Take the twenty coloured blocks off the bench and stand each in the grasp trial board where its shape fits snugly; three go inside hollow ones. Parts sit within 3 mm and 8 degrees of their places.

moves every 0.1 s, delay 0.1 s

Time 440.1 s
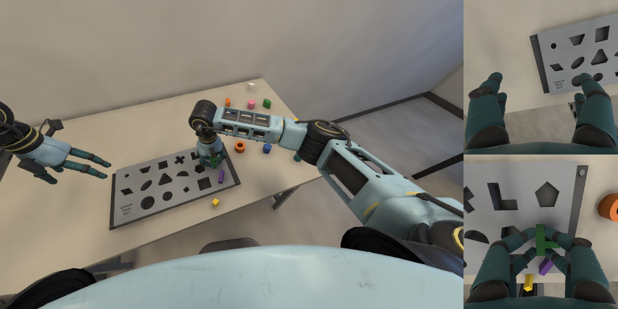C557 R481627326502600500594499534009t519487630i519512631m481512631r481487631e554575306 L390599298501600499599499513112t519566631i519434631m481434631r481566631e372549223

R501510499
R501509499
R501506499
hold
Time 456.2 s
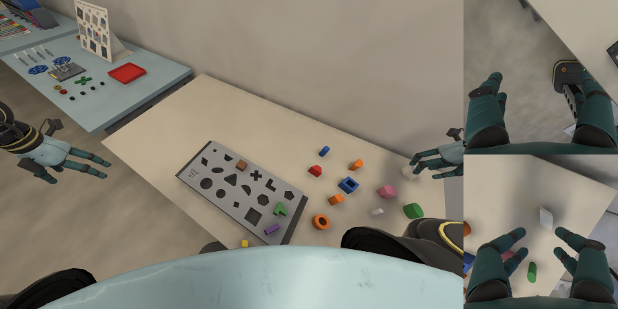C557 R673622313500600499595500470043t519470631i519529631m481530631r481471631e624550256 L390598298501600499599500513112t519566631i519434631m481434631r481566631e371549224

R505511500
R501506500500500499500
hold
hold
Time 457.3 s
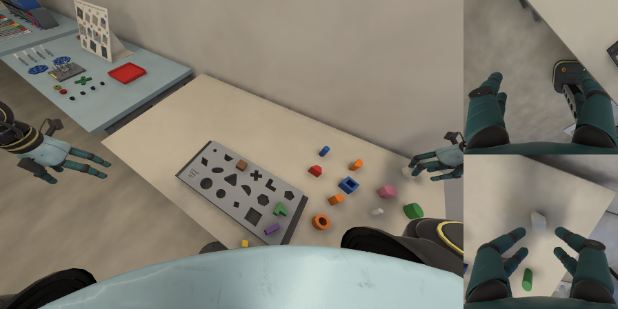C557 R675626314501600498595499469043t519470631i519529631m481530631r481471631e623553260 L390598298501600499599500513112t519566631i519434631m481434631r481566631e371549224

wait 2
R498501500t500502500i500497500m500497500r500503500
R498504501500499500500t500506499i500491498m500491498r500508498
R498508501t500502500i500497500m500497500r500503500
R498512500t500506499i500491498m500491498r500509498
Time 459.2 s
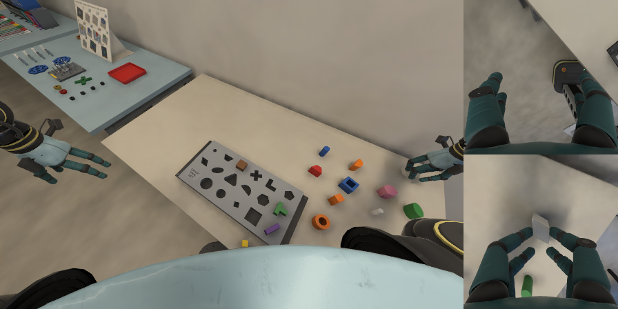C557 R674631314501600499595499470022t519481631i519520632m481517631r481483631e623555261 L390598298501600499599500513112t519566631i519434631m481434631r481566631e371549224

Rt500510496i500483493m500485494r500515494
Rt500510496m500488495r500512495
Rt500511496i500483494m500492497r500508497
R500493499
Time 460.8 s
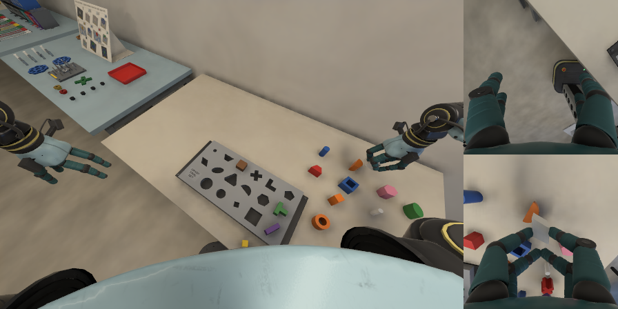C557 R624618316502600499597498475019t519483630i519518631m481506627r481494627e625542242 L390599299500600499599500513112t519566631i519434631m481434631r481566631e371549224

R417500504500497502500
R416500504499497501500
R414499503499497501500
R413499503500497501500
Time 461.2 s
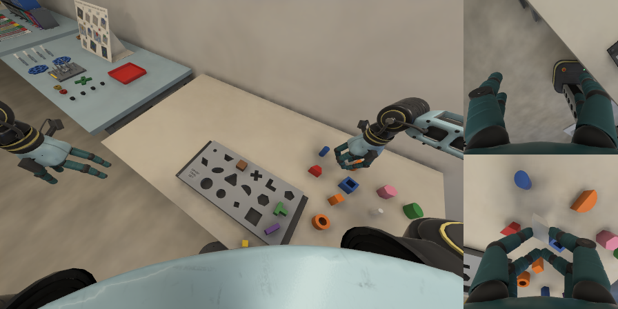C557 R596618318502600499598498478019t519483630i519518631m481506627r481494627e625545248 L390599299500600499599500513112t519566631i519434631m481434631r481566631e371549224

R413500504500497501500
R414501504500496501500
R415501504500496501500e474532560
R417501505501496501500e466530561
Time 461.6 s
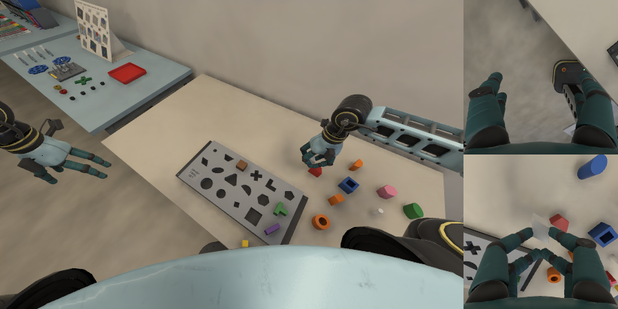C557 R568618319502600498598498482019t519483630i519518631m481506627r481494627e622555264 L390599298500600499599500513112t519566631i519434631m481434631r481566631e372549224

R419501506501497501500e459527560
R419501506500497501500e452526558
R418500504500497501500e445523555
R416499502500497501500
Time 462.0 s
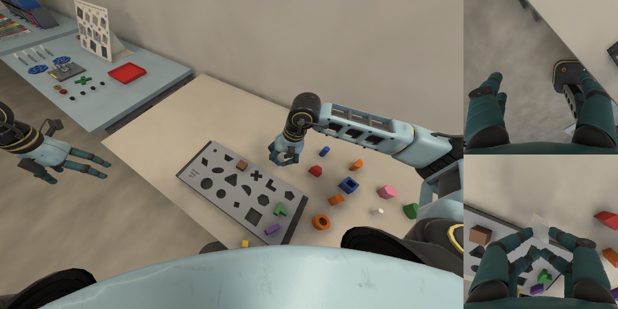C557 R540619322502600498599498486019t519483630i519518631m481506627r481494627e610564284 L390599298500600499599500513112t519566631i519434631m481434631r481566631e372549224

R414498502501497501500
R414498503501497501500
R415500503501497501500
R415502503501497501500
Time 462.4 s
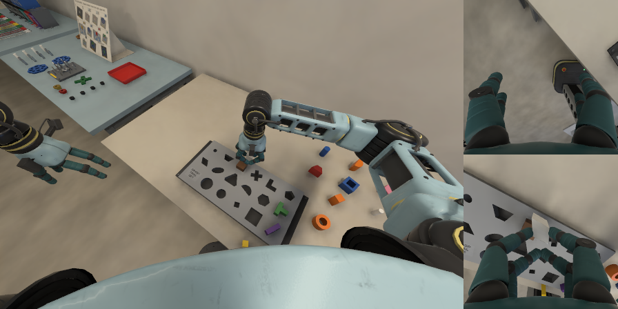C557 R512618323502600498599498489019t519483630i519518631m481506627r481494627e588570300 L390598298500600499599500513112t519566631i519434631m481434631r481566631e372549223

R414504501
R418506501501498501500
R427508502
R444511503
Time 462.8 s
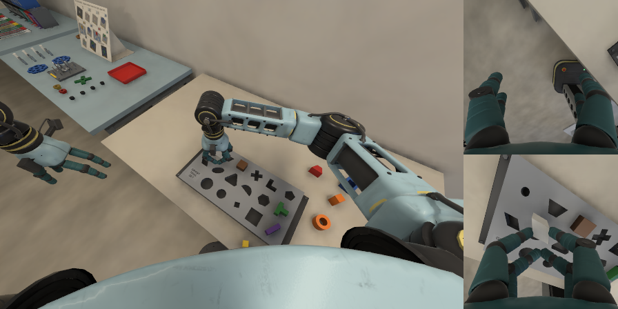C557 R484620323502600498600497492019t519483630i519518631m481506627r481494627e560571307 L390598298501600499599500513112t519566631i519434631m481434631r481566631e372549223

R464514503501499502500t500510497i500482493
R481514502
R493511500
R499507500
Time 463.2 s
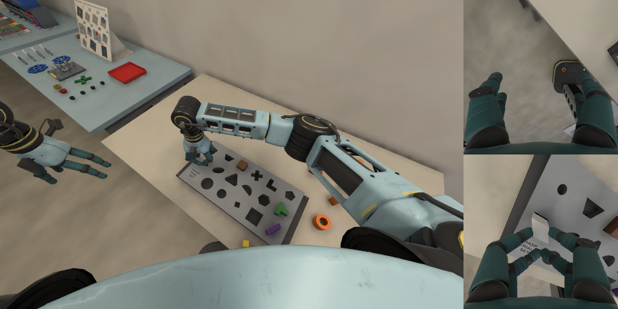C557 R471624324502600498600498493019t519483630i519518631m481506627r481494627e545571306 L391598298501600499599499513112t519566631i519434631m481434631r481566631e372549224

hold
hold
hold
hold
hold
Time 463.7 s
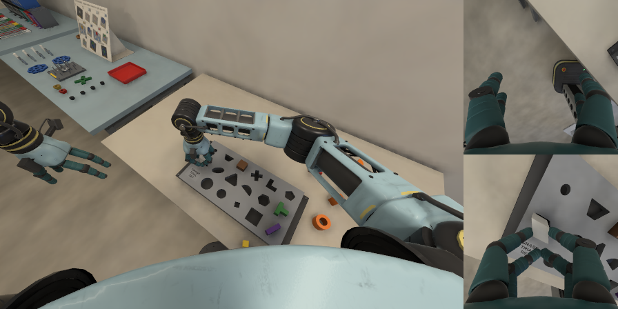C557 R471625324501600499600499493019t519483630i519518631m481506627r481494627e545572306 L390598298501600499599499513112t519566631i519434631m481434631r481566631e372549223

hold
hold
hold
hold
R503500499
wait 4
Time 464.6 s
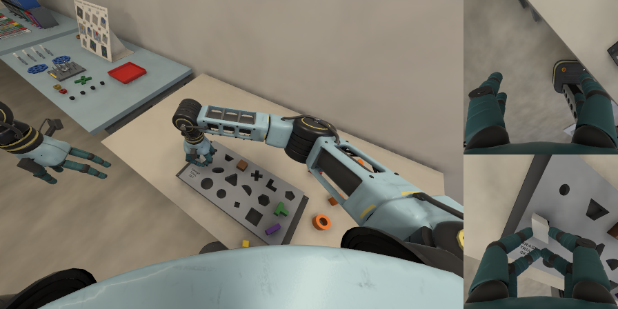C557 R471626324501600499600499493019t519483630i519518631m481506627r481494627e545572306 L390598298501600499599499513112t519566631i519434631m481434631r481566631e372549223

R502499497502500499500
R503499496503500498500
R503502496
R503505497
R502505498
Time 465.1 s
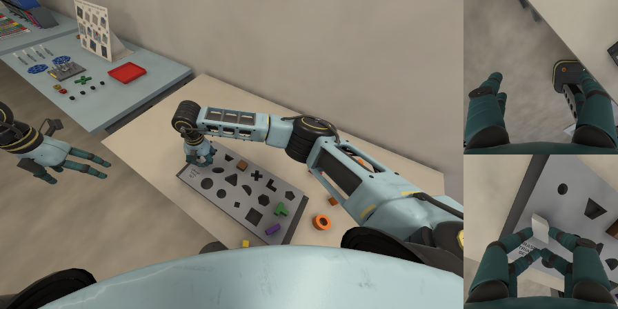C557 R472626324502600501600498493019t519483630i519518631m481506627r481494627e545572306 L390598298501600499599499513112t519566631i519434631m481434631r481566631e372549223

hold
hold
hold
hold
R502503499
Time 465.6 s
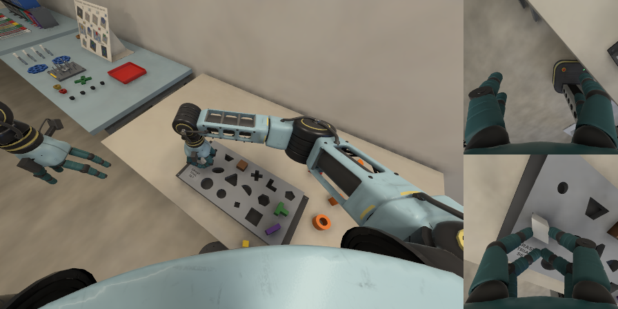C557 R472627323503600501600497493019t519483630i519518631m481506627r481494627e546573306 L390598298501600499599499513112t519566631i519434631m481434631r481566631e372549223

R502507499
R502508499
R502507499
hold
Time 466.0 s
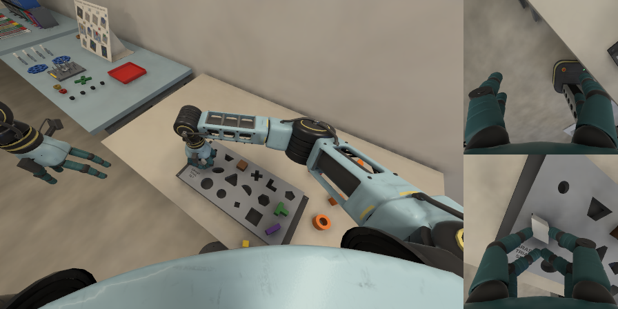C557 R472629323503600501600497493019t519482631i519518631m481506627r481494627e546573305 L390598298501600499599499513112t519566631i519434631m481434631r481566631e372549223

hold
hold
hold
Rt500505499i500491497m500498499r500502499
R501499498t500501500i500501500m500501500r500500501
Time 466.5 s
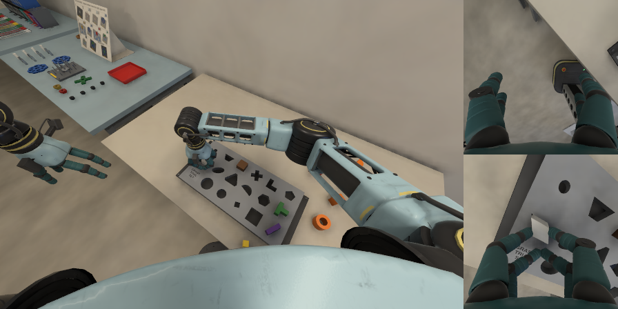C557 R472630323503600501600498493019t519482631i519517631m481506627r481494627e546574305 L390598298501600499599499513112t519566631i519434631m481434631r481566631e372549223

R501498498t500498500i500502500m500502500r500498500
R501496498t500496500i500504500m500504500r500496500
R502488499t500489500i500510500m500514502r500486502
R505479500t500487500i500512500m500518503r500482503
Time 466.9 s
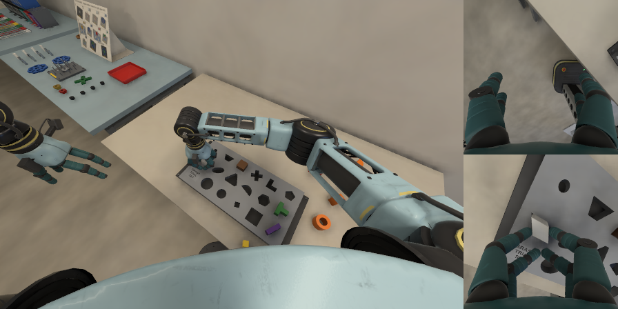C557 R472629323503600501600497493025t519479631i519520631m481509627r481491627e546574305 L390598298501600499599499513112t519566631i519434631m481434631r481566631e372549223

R520471497499500500500t500493500i500509500m500517503r500483503
R537468494499500501500i500504500m500512502r500488502
R557474492498501501500m500507501r500493501
R571483491498501501500
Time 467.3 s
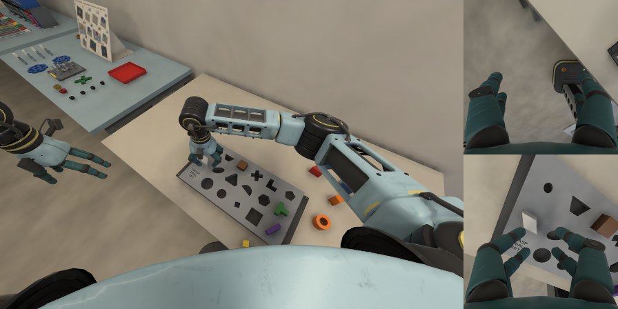C557 R479620322502600501600498493044t519470631i519530631m481527631r481473630e552571307 L391599298501600499599499513112t519566631i519434631m481434631r481566631e373549223

R579491489e574503489
R581496487r500498500
R581498486499501499500m500501500
R581499486499502499500
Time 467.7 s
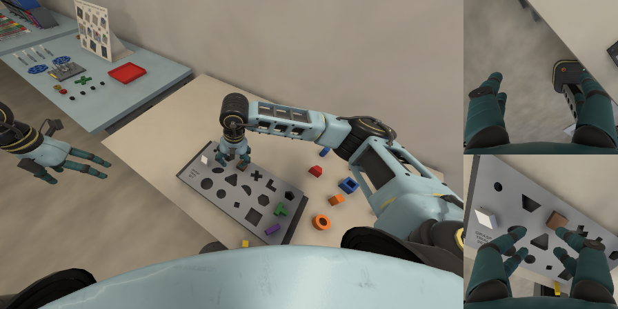C557 R504617319500600500600500492044t519470631i519530631m481529631r481471631e575571305 L390599298501600499599499513112t519566631i519434631m481434631r481566631e372549223

R581499486
R581499486
R582499486499501499500
R582498486499502499500
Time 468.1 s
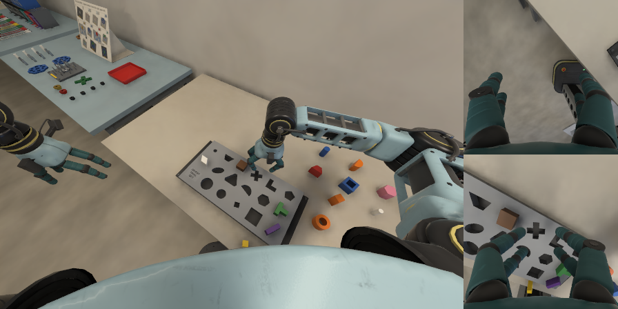C557 R530617315500600500600500490044t519470631i519530631m481530631r481470631e600568293 L390599298501600499599499513112t519566631i519434631m481434631r481566631e372549223

R582498486
R581498486499502499500
R581499486
R580500487
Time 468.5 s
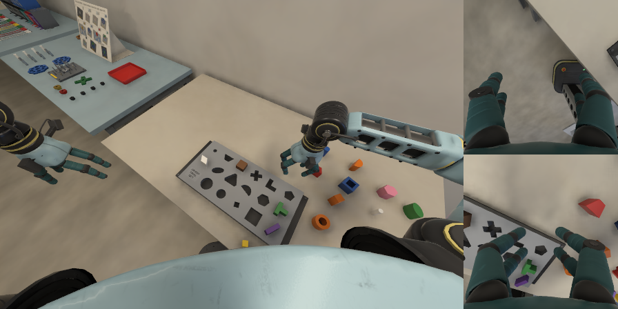C557 R557617311500600500599500488044t519470631i519530631m481530631r481470631e619559271 L390599298501600499599499513112t519566631i519434631m481434631r481566631e372549224

R581501489499501499500
R581501490500501499500e507467441
R581503490500502499500
R579504490
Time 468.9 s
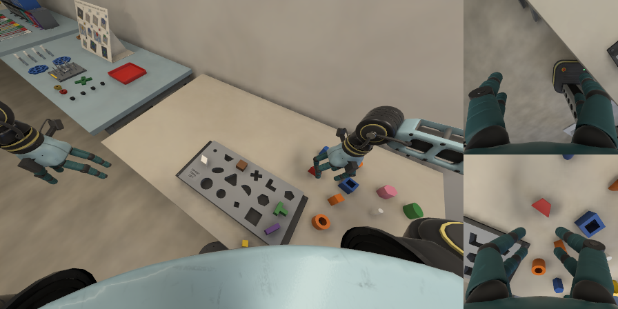C557 R584617308500600499599500487044t519470631i519530631m481530631r481470631e626545249 L390599298501600499599499513112t519566631i519434631m481434631r481566631e372549224

R571510489
R559515490
R541519493
R525520496
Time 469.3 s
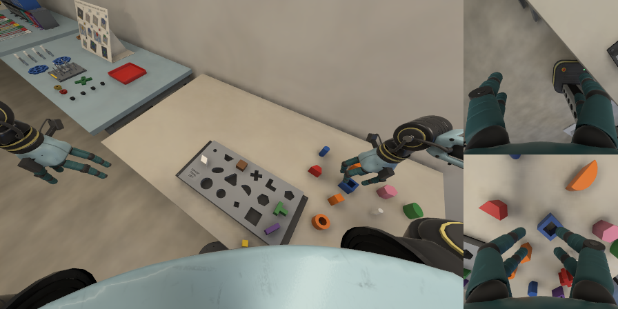C557 R606621305500600499599500486044t519470631i519530631m481530631r481470631e625539237 L390599299501600499599499513112t519566631i519434631m481434631r481566631e371549224

R511516498
R504510499
R500505498
hold
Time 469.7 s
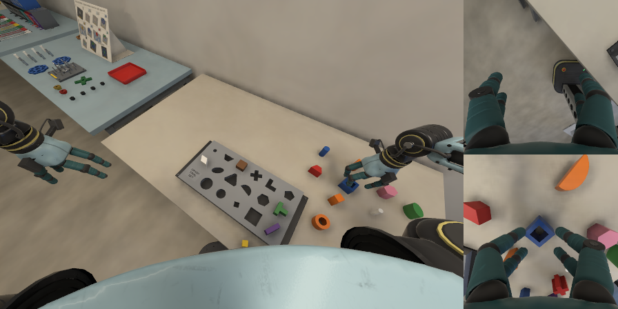C557 R610626305501600499599499486044t519470631i519530631m481530631r481470631e625538237 L390599299501600499599500513112t519566631i519434631m481434631r481566631e371549224

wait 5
R499499499
hold
hold
hold
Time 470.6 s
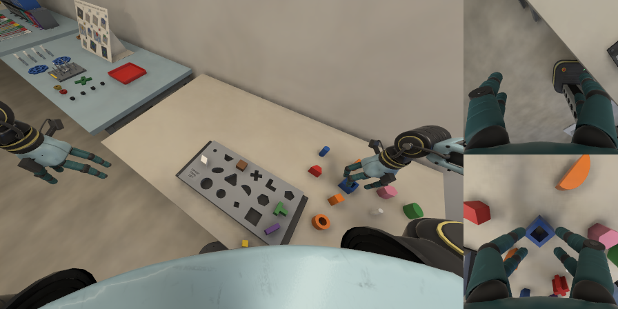C557 R610626305501600499599499486044t519470631i519530631m481530631r481470631e625538237 L390599299501600499599500513112t519566631i519434631m481434631r481566631e371549224

R499503500
R498506501
R498512501
R499516500
R499517500
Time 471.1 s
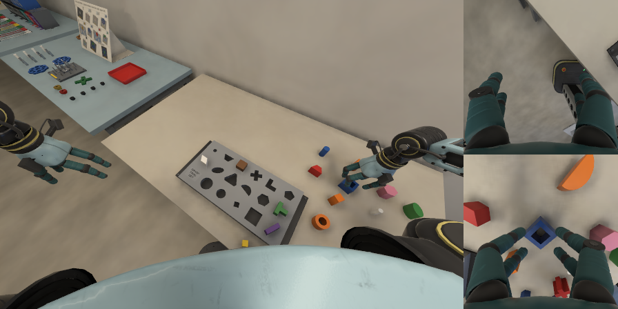C557 R610628305501600499599499486044t519470631i519530631m481530631r481470631e625539238 L390599299501600499599500513112t519566631i519434631m481434631r481566631e371549224

R500514499
R499508499
hold
hold
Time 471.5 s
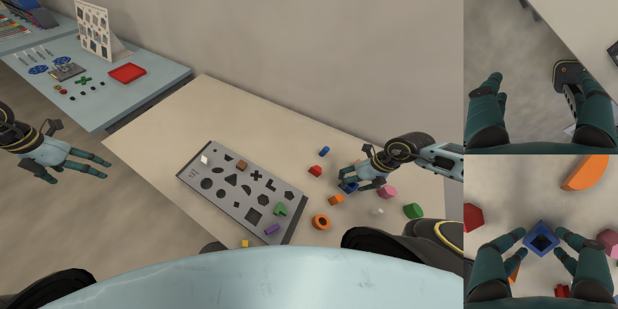C557 R610633305501600499599499486044t519470631i519530631m481530631r481470631e625540240 L390599299501600499599500513112t519566631i519434631m481434631r481566631e371549224

hold
Rt500506500i500493500m500495500r500505500
Rt500512500i500488500m500488500r500511500
Rr500511500
Rt500505500i500494499m500495500r500506500
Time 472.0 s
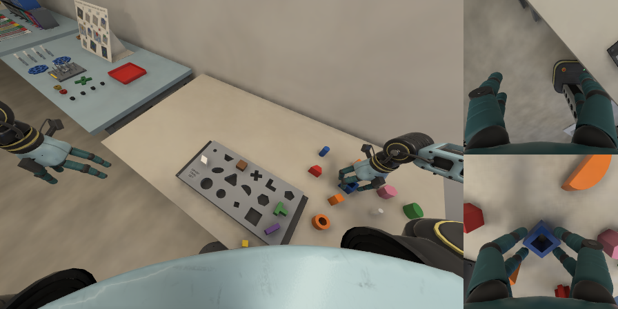C557 R609633305501600499599499486034t519475631i519525631m481526631r481473631e625541241 L390599299501600499599500513112t519566631i519434631m481434631r481566631e371549224

Rr500501500
Rt500505498i500492497m500493498r500506498
Rt500510496i500485495m500486495r500512496
Rt500512496i500482494m500482494r500516495
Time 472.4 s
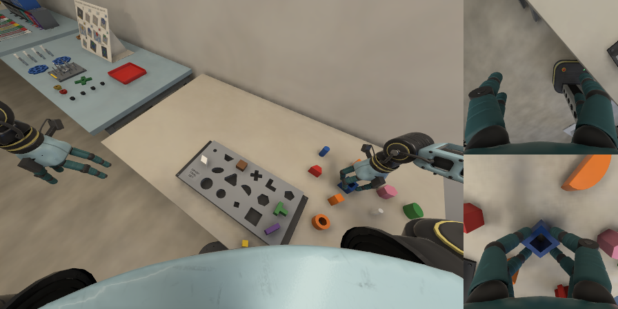C557 R609633305501600499599499486025t519480631i519521631m481522631r481478631e625541241 L390599299501600499599500513112t519566631i519434631m481434631r481566631e371549224

hold
Rr500515495
R500497499
R501487500
R498475501
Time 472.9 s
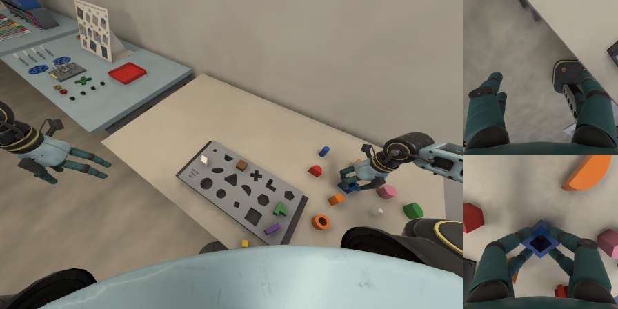C557 R609633305501600499599499486023t519480631i519520631m481521631r481479630e625541241 L390599299501600499599500513112t519566631i519434631m481434631r481566631e371549224

R484464502500498500500e499497492
R467460504500495500500e500502497
R444468509500490500500
R428481513500485500500
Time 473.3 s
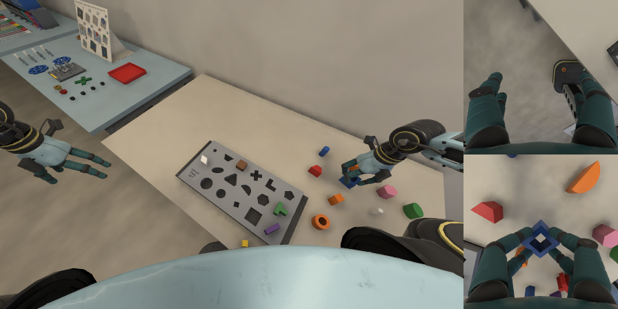C557 R603622306501600499599499489023t519481631i519519631m481521631r481479630e625539238 L390598299500600499599500513112t519566631i519434631m481434631r481566631e371549224

R419490515499481500500
R416494514500478501500
R414496511500476501500
R413498509500475501500
